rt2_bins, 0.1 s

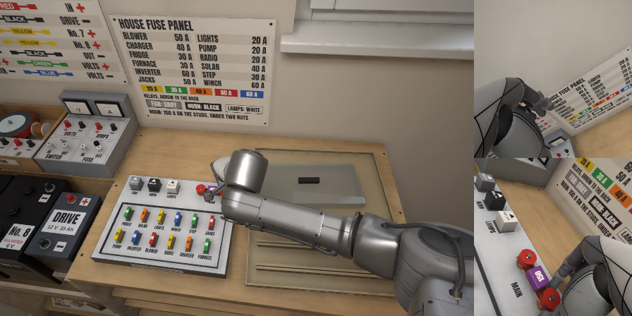R 694 -122 59, -1 1 -100, 90 44 0, 17, tips 15 27 134, 17 75 135, 7 47 80, -11 43 71. L 688 69 619, 0 0 -100, -100 0 0, 104, tips 9 10 133, 25 -112 135, 7 -113 135, -11 -113 131. Base. Camera 257 -187 711, 65 4 -76, 2 -100 -3

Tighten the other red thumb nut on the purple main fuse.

0 128 128 128 128 128 128 223 129 129 128 128 127 128 128 128 128 128 128 128 128 128 128 128 128 128 0 128 128 128 128 128 128 128 128 128 128 128 128 128 128 128
